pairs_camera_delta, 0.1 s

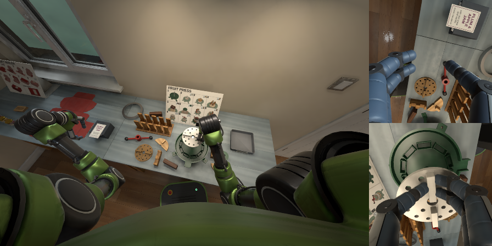R 94 79 730, -10 58 81, -21 78 -59, 6, tips 0 -10 145, 12 13 146, -12 13 147. L -561 46 665, -17 49 85, 8 -86 51, 44, tips 0 31 145, 12 -29 146, -12 -30 147. Base. Head -6 59. Camera 908, 0 -51 -86

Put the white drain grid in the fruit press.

R: position x=+0 y=+4 z=+5 rotation rx=+0.1 ry=-0.1 rz=+0.1 grip=-6 thumb thumb_x=+0 thumb_y=+23 thumb_z=-12 index index_x=+0 index_y=-18 index_z=-8 middle middle_x=+0 middle_y=-21 middle_z=-10 | L: position x=+0 y=+0 z=+0 grip=-1 thumb thumb_x=+0 thumb_y=+0 thumb_z=+0 index index_x=+0 index_y=+0 index_z=+0 middle middle_x=+0 middle_y=+0 middle_z=+0 | base forward=+0 left=+0 turn_left=+0.0
